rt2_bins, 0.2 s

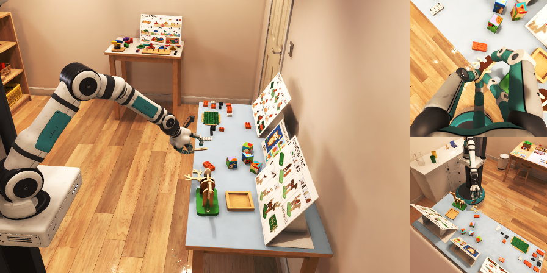R 562 509 172, 41 42 -81, -1 -89 -46, 7, tips 0 -7 146, 48 -16 147, 7 12 150, -7 12 150, -48 -16 147. Base. Camera 630 -807 1048, 0 85 -52, 100 3 5

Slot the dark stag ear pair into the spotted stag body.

0 138 90 138 96 132 135 255 128 128 128 128 128 128 128 128 128 128 128 128 128 128 128 128 128 128
